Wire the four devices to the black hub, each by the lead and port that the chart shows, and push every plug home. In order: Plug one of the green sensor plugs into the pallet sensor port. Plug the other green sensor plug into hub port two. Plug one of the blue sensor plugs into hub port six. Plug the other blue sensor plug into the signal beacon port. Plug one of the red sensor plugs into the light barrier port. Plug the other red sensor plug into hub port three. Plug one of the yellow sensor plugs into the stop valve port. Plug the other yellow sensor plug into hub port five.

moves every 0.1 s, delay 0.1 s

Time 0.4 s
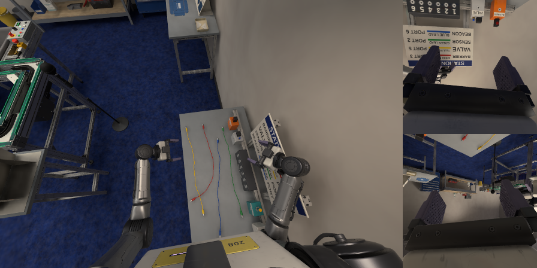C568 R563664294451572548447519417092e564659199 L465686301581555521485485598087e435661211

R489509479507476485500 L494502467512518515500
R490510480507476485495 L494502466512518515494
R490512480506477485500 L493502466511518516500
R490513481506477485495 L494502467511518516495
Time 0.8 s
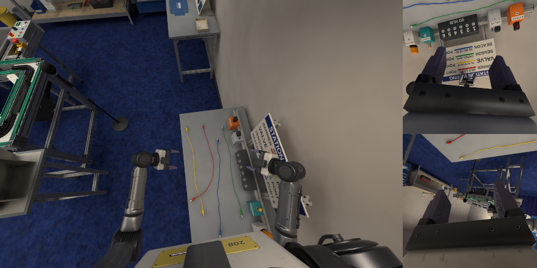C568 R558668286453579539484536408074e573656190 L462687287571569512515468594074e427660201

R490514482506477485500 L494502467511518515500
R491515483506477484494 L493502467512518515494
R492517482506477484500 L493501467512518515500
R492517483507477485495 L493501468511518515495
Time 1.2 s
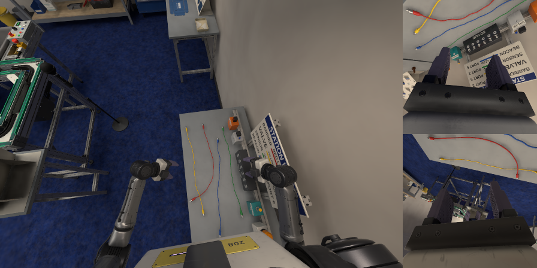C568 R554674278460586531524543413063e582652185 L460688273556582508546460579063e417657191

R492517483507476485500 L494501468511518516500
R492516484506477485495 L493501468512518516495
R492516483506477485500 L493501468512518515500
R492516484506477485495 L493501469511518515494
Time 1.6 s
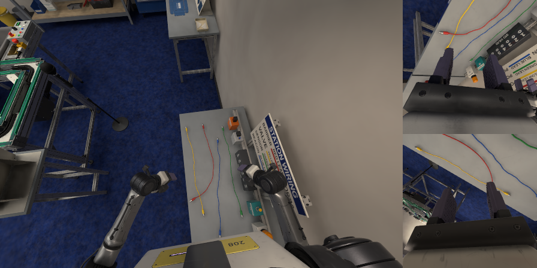C568 R551681271469591528561541432053e590648181 L457688260538592511573463557053e408652181

R493517484506477484500 L494501469511518515500
R492516484506477484495 L493501469512518516495
R492516484506477485500 L493500469512518516500
R492516484507476485495 L493500469512518515494
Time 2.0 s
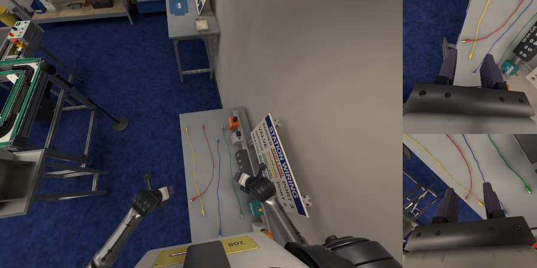C568 R547688264482594528587529461043e596645180 L454688246520596519592475529042e400645171

R492516485507477485500 L494500470511517515500
R491516484506477485496 L494500470511517515500
R493515486505479486500 L495499475510514513500
R494512488505481488500 L496499482507510509500
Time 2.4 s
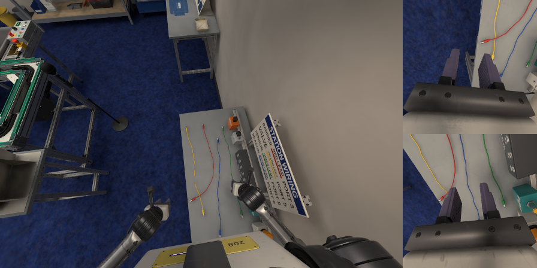C568 R544695257492594532599510495034e600643180 L452688234506595531600493502036e394636161

R496508492504487492500 L498500490504506505500
hold
R500501499500499499500
R500500500
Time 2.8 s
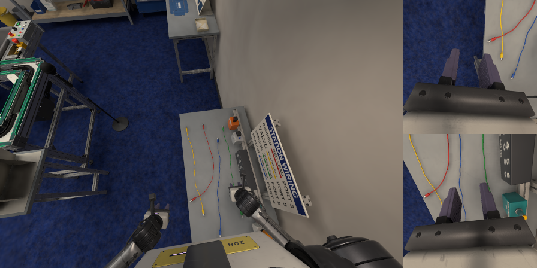C568 R543698255496593536599500510034e601643181 L451688230502593536600500494036e392632157

hold
B500500498
B501500493
B503500486
B505500479
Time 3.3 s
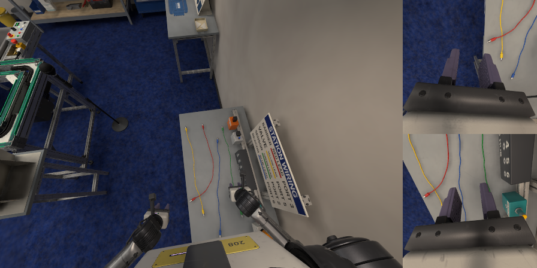C569 R543698255496593536599500510034e601643181 L451688230502593536600500494036e392632157

B507500472
B508500465
B510501458
B512501452
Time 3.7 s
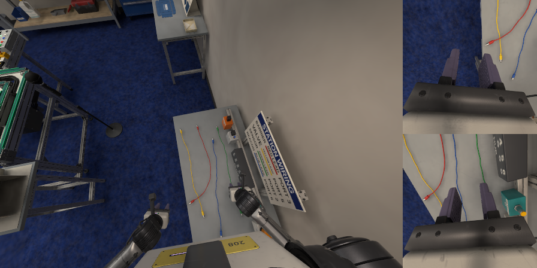C568 R543698255496593536599500510034e601643181 L451688230502593536600500495036e392632157

B513501447
B515502441
B517504435
B518505431
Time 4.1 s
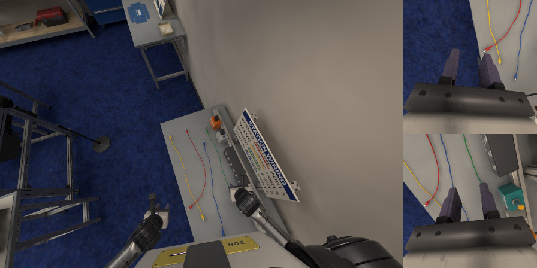C569 R543698255496593535599500510034e601643181 L451688230502593536600500495036e392632157

B519506427
B521507423
B522509419
B522511417
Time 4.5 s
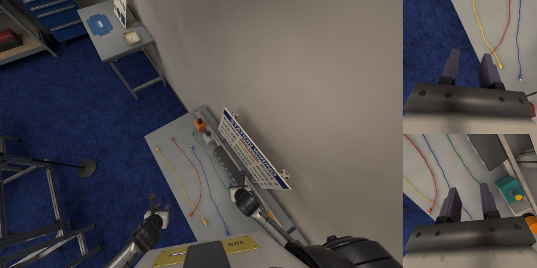C569 R543698255496593535599500510034e601643181 L451688230502593536600500495036e392632157

B522512416
B522514414
B521516413
B521517412
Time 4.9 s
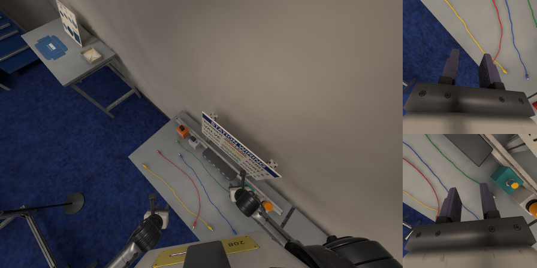C568 R543698255496593536599500510034e601643181 L451688230502593536600500495036e392632157

B520518413
B518519414
B516520416
B514520417
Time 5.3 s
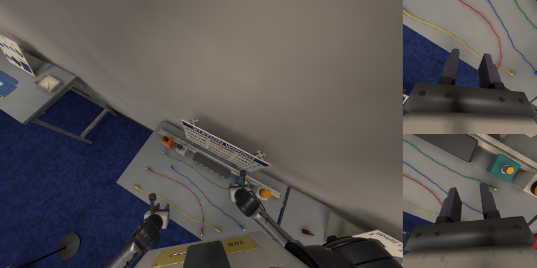C568 R543698255496593535599500510034e601643181 L451688230502593536600500495036e392632157

B512520420
B510519423
B509518426
B507517431
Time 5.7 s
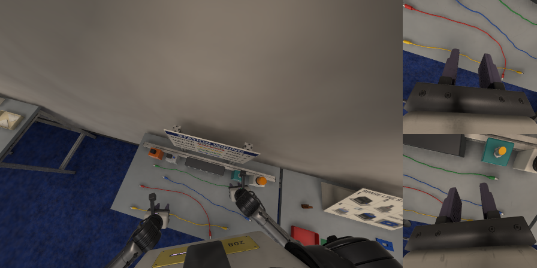C568 R543698255496593535599500510034e601643181 L451688230502593536600500495036e392632157

B505517436
B504515441
B504513446
B502511452
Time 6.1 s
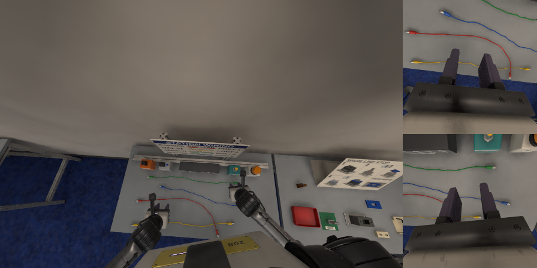C569 R543698255496593535599500510034e601643181 L451688230502593536600500495036e392632157

B501510459
B501508466
B501506472
B500505478
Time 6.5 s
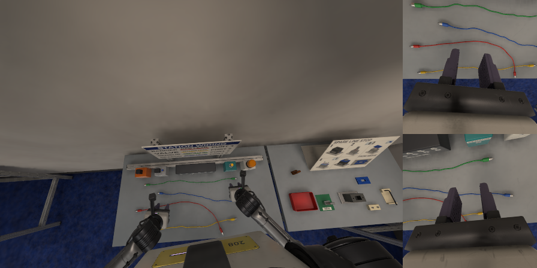C568 R543698255496593536599500510034e601643181 L451688230502593536600500495036e392632157

B500503486
B500502493
hold
hold
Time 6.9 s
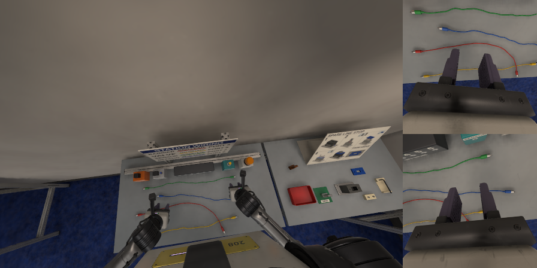C568 R543698255496593536599500510034e601643181 L451688230502593536600500494036e392632157

hold
hold
hold
R503509501500508500500 L491509502500492500500
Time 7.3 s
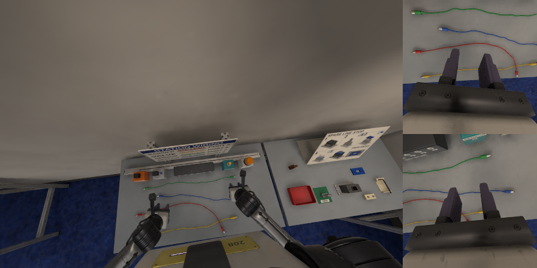C568 R543698255496593536599500510034e601643181 L451688230502593536600500494036e392632157

R507519502500516500500 L482518504500484500500
R508526501499522500500 L474526506500477500500
R510528502500524500500 L470530507500473500500
R510529502500525500500 L468532507500471500500
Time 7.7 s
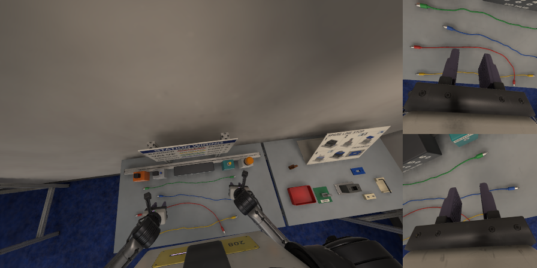C568 R545705255503594535600500491034e594644177 L444695232495593536599500514036e395633155

R510529502500525500500 L468533507499471500503
R510529504500526501500e468509499 L468533507499471499500e520513500
R510528506500526501500e469510504 L468532508500471500500e521514503
R509527507499525500500 L469532508500471500500e524517506
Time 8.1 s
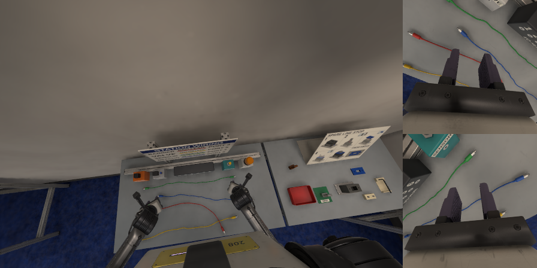C568 R549717256515594532590501456034e580648174 L431709235482594530584499554036e404637153

R507526508499525500500 L471533509500471500503e526519511
R507526510500525500500 L472533511500471500500
R507525512500525500500 L474532513500471500500
R507525514499525500500 L477533516500471500500
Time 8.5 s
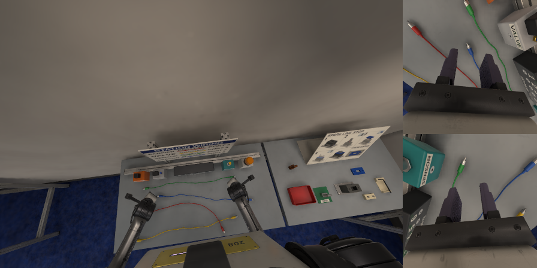C568 R553729260525594523567501426034e567652179 L418723239471594520555499584040e414645157

R506524515499525500500 L478533518499472500500
R505524517500525500500 L479534519499472500500e521522540
R504522517500524500500 L480532518500472500503e517519542
R504519515500521500500 L485526516500477500500
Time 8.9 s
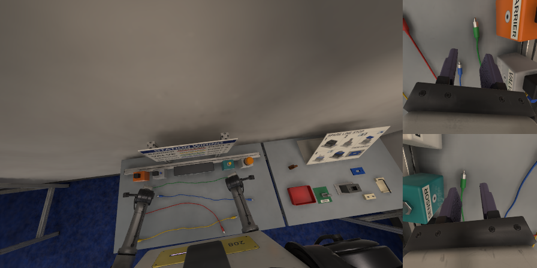C568 R556739266531594512536500407034e554657190 L408737246466594505516500599040e425654171

R503514511499516500500 L490519512500484500500
R501508505500509500500 L495510505500492500500
R501502501500503500500 L498503501500497500500
hold
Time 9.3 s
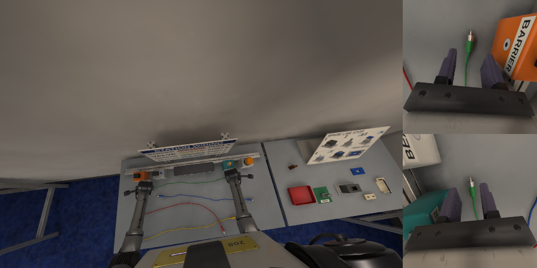C568 R557745271533594504513500401034e549659200 L404745251466594497490500600043e429659183

R500500500
hold
hold
hold
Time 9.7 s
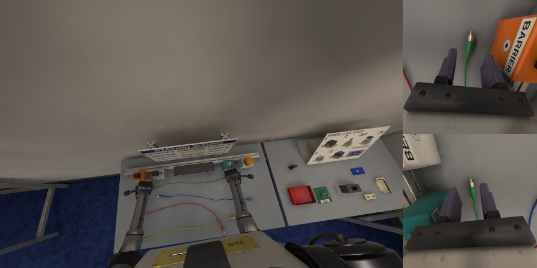C568 R557746271533594504513500401034e549659200 L404745251466594497490500599043e429659183

hold
R496509499500500500495 L496509499500497500488
R492519498500501500492 L492519498500495500483
R491522499 L492522499500495500500
R494520500e502502514 L494520499500497500500
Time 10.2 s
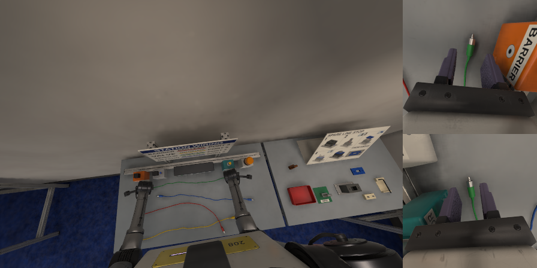C568 R555749270533594504512500401030e548659202 L402749250466594496486500599040e429659186

R498518499 L498518500
R500516500 L499515500
R499509500500501501500 L500509500
R500503500
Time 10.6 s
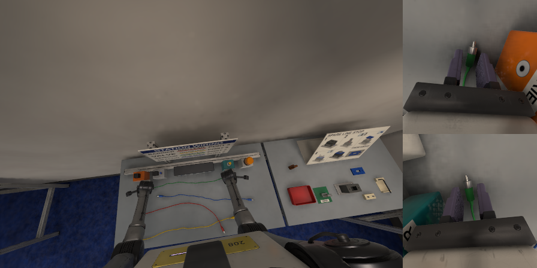C568 R554757270533594504512500401026e548660208 L401757250467594495484500599026e430660192

hold
R500500499500500500474 L500500500500500500474
hold
R500500500
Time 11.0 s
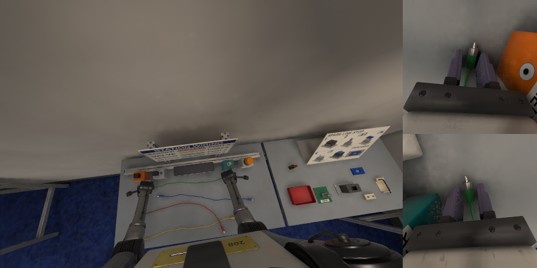C568 R554758270533594504511500401026e548660208 L401758250467594495484500599026e430660193

hold
hold
hold
hold
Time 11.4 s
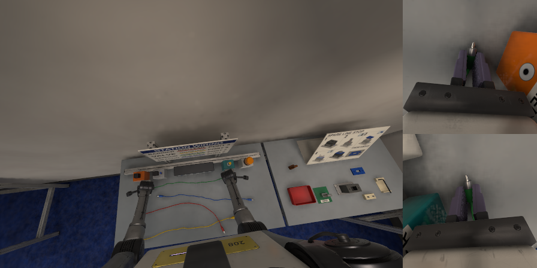C568 R554758270533594504511500401013e548660208 L400758250467594495484500599013e430660193

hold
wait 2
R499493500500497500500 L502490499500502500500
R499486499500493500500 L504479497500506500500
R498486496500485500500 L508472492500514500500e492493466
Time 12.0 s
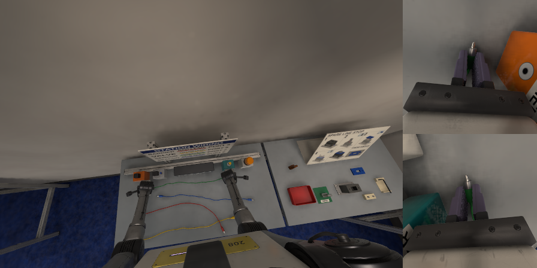C568 R554757270533594504513500401012e549660207 L401757250466594495485500599013e430660191

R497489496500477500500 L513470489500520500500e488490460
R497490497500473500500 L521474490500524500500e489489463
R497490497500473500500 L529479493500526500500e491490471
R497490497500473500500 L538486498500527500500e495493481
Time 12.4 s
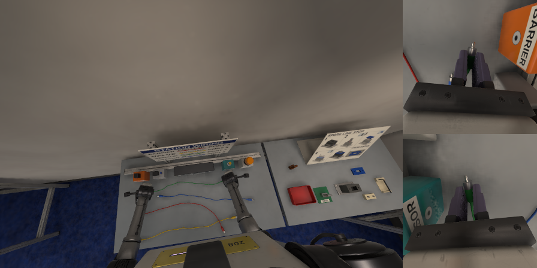C569 R552752269530594513541500409014e554659199 L406745246466594504510500599013e426656177

R496490496500473500500 L544492501500526500500e500496488
R496488495500473500500 L547497504500526500500e502499495
R495487494500473500500 L547498505500526500500e502500499
R495488494500473501500 L547499505500526500500e502501501
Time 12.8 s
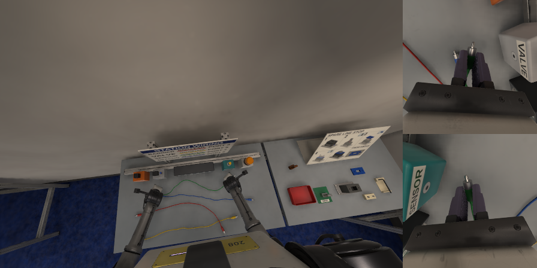C568 R551747267523594524573500431013e564658193 L423741247470594516547500588013e425654171

R496489494500474501500 L547499505500526499500e502502504
R497490494500473500500 L548499505500526499500e502502506
R497492495500473500500 L547499505500526500500e502503508
R498495496500473500500 L547499505500526500500e502504510
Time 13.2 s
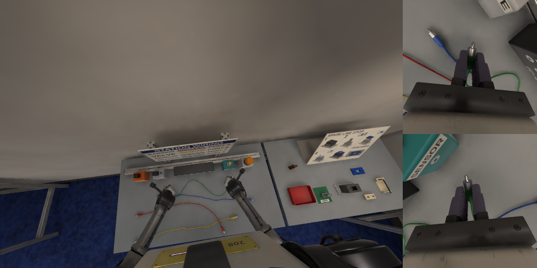C568 R549742265512594531594500465013e578655190 L443740249478594526576500565013e426655172

R499496496500474501500 L547499505500526500500
R499498497500476501500 L544500506500526499500
R499500501500479500500 L540502509500524499500
R498504510500487500500 L529506517500518500500
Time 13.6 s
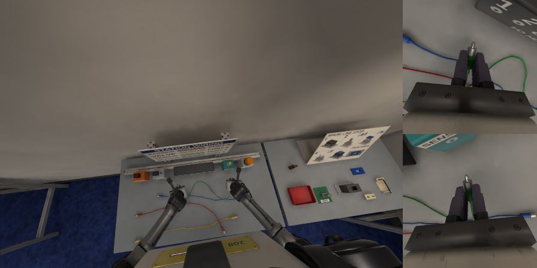C569 R548740263499594533600500502013e591653194 L463740251489594532595500532013e428657177

R498508518 L520509523499511500500
R497510522 L510510524
R497509519 L502509520500502500500
R498506511 L499506510
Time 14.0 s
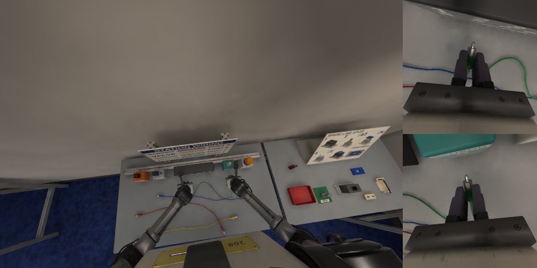C568 R547743269496594533599500513013e592654201 L472743259495594533599500514013e431660187

hold
hold
hold
hold
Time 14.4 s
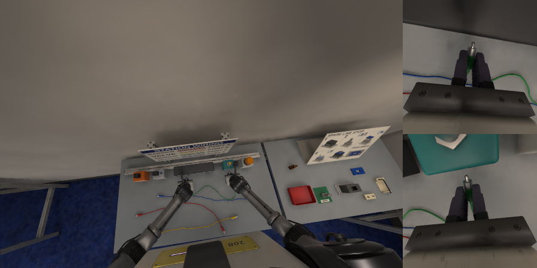C568 R547745272496594533599500513013e591655204 L472745262495594534599500513013e432660190

hold
hold
hold
hold
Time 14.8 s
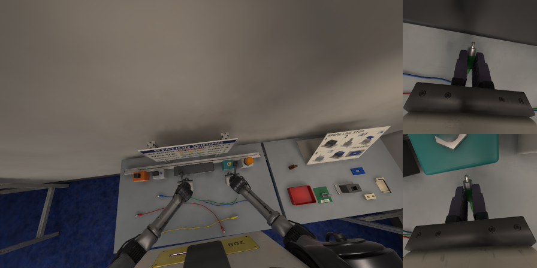C568 R547745272496594533599500513013e591655204 L472745262495594534599500513013e432660190

R500500504 L499500504
R499500507 L498500507500499499500
R499500509 L498499509
R499500507 L499499507500500500500
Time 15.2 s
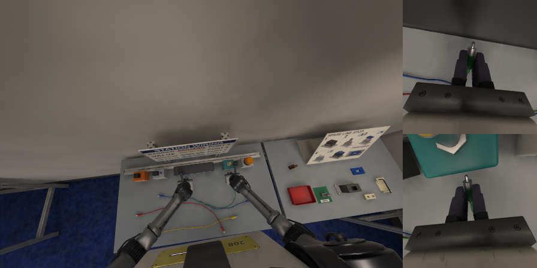C568 R547745273496594533599500513013e591655205 L471745263496594534599500513013e432660191

R499500506 L499500506
R499499508501499500500 L499499507
R498498513 L499498511502500500500
R498497518503500501500 L498498516e499501510
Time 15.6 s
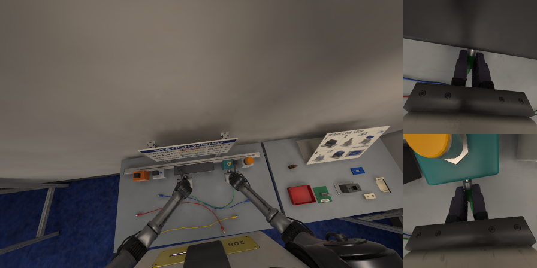C569 R546745275496595532599500513013e590656207 L471744265496594533599500513013e432660193

R497495523 L498497520503500500500e499501512
R497495526504500501500 L497497523e500501513
R497495526 L497497523e501501509
Le500501506
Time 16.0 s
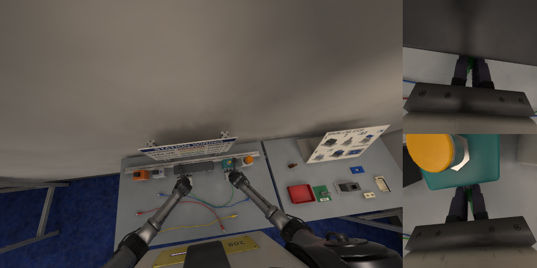C569 R546745276496595531599500513012e590656210 L471745268496594534599500513013e431660196

hold
hold
L497496520504500501500
R497496520 L497496518
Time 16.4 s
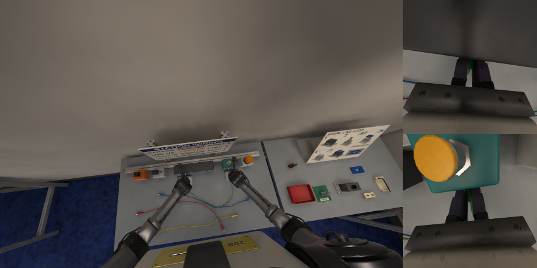C569 R546745277496595531599500514012e590656211 L471744268496594533599500513013e431660196

R498497513504500500500e501500501 L498497513503500500500
R499498506503500500500 L499498506501500500500
R500499501502500501500 L500499501
R500500497501500501500 L500499498500500500500
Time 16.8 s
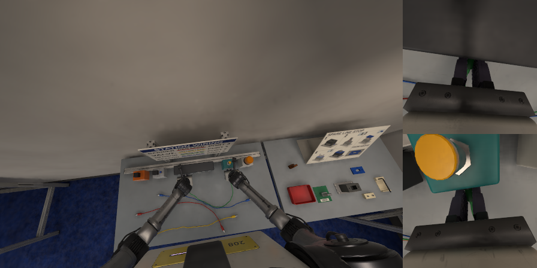C569 R546745277496595532599500513012e591656210 L471744268495594533599500513013e431661195

R500500497500500500500 L500500497
hold
hold
L500500499
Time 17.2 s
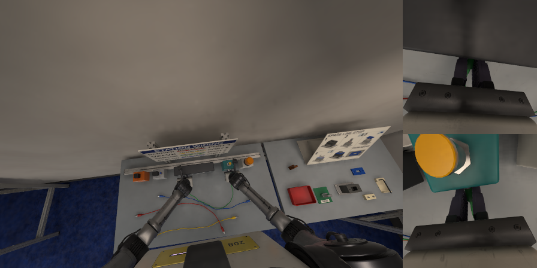C568 R546745277496594533599500513012e591656208 L471745267496594533599500513013e431661194

hold
hold
hold
R501500496499500500514 L500500499500500500513
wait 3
